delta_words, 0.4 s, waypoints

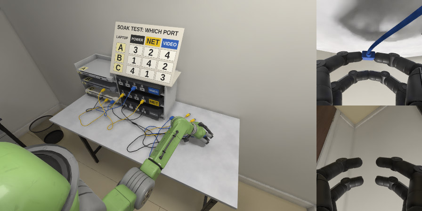R 572 400 177, 53 79 31, -50 0 86, 20, tips 18 -18 131, 18 18 130, -18 18 131, -18 -18 131. L 284 651 493, 73 62 29, -37 -1 93, 15, tips 18 14 130, 18 -18 130, -18 -5 131, -18 5 131. Base. Head 25 41. Camera 1502, 0 66 75, 100 0 0

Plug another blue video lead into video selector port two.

R right 0 open 1i500500500m500500500r500499500 L right 123 up 15 near 83 cw 14 close 15t500495497i500510495m500513492r500489494 B500500500
